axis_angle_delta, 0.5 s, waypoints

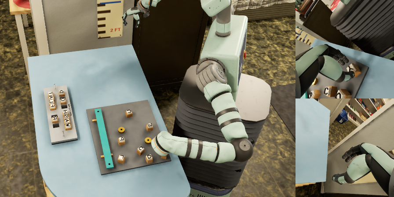R 542 -171 163, 0 1 -100, 100 0 0, 47, tips 12 10 104, 17 70 105, 4 69 105. L 163 458 50, 0 -1 -100, -17 99 -1, 27, tips 13 -21 104, 18 -59 105, 4 -63 105. Base. Camera 41 1379 1308, 16 -67 -72, -95 -31 8

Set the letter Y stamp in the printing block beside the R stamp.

right position: 0.0 -0.1 0.0; rotation: -0.59 -0.17 -0.79 0.4; gripper: 4.6; thumb: 0.0 0.0 0.0; index: 0.0 -0.1 0.0; middle: 0.0 0.0 0.0
left position: 0.0 0.0 -0.6; rotation: 0.97 -0.17 0.18 0.1; gripper: 3.3; thumb: 0.0 0.5 0.0; index: 0.0 -0.3 0.0; middle: 0.0 0.1 0.0
base: 0.0 0.0 0.0
